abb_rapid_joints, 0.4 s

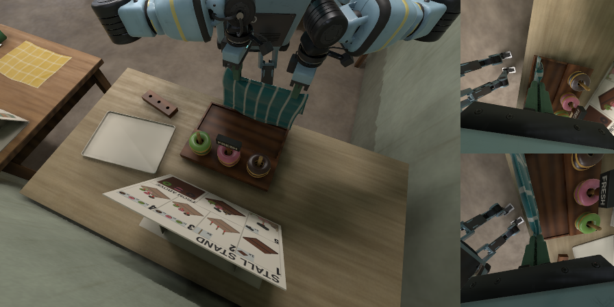R joints 123 27 -79 117 101 -99 22, 395 -74 1027, 0 1 -100, 93 -36 0, 2. L joints 128 30 -87 105 -78 96 -35, 462 103 1028, 1 0 -100, 93 -36 0, 2. Torso joints 406. Base. Camera 893 -80 1509, -42 -1 -91, -4 100 0
T_ROB_R: MoveAbsJ [123.2,27.1,-79.3,116.6,101.3,-99.2,21.9], vmax, fine, tool0;
T_ROB_R: g_MoveTo 2.3;
T_ROB_L: MoveAbsJ [128.4,29.8,-87.3,105.4,-78.4,95.6,-34.9], vmax, fine, tool0;
T_ROB_L: g_MoveTo 2.2;
Set_torso [406.0];
Set_base [0.0,0.0,0.0];

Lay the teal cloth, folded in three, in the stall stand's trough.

T_ROB_R: MoveAbsJ [122.5,33.8,-78.1,121.4,102.2,-100.1,20.2], vmax, fine, tool0;
T_ROB_R: g_MoveTo 3.1;
T_ROB_L: MoveAbsJ [128.3,24.0,-86.9,103.5,-78.3,95.2,-30.8], vmax, fine, tool0;
T_ROB_L: g_MoveTo 3.1;
